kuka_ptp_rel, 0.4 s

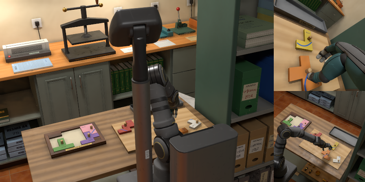R joints -10 24 -43 118 37 10 -18, 460 -226 939, 0 1 -100, 75 -67 -1, 41, tips 12 12 104, 17 66 106, 4 66 106. Torso joints 569. Base. Camera -908 513 1851, 83 -34 -44, -39 -92 -5

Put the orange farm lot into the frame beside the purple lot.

PTP_REL {A1 0.83, A2 0.89, A3 0.66, A4 -0.27, A5 0.60, A6 -0.44, A7 -0.06}
GRIP(41.3)
